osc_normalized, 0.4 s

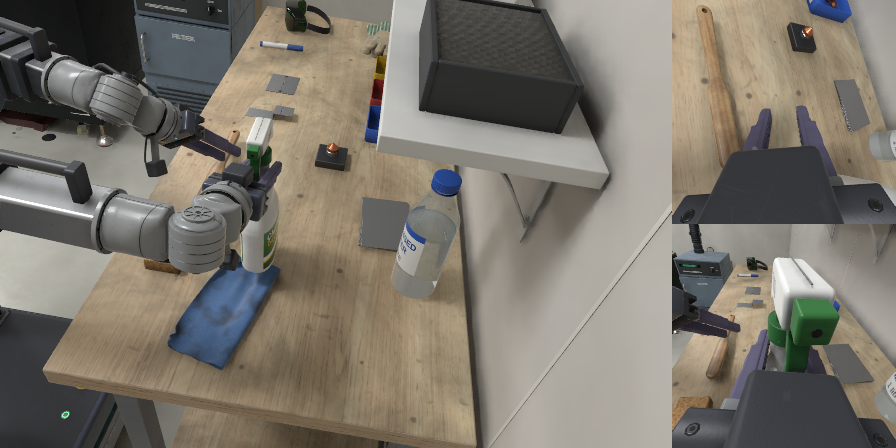R 702 22 231, 10 96 -25, 99 -10 0, 30. L 600 168 132, 54 52 -66, 82 -15 55, 28. Camera 837 -596 714, -1 73 -68, 99 12 12

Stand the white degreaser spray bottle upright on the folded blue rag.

[-0.119, -0.435, 0.005, -0.002, 0.001, -0.246, 1.00, -0.001, -0.003, 0.001, 0.000, 0.000, 0.000, 0.31]
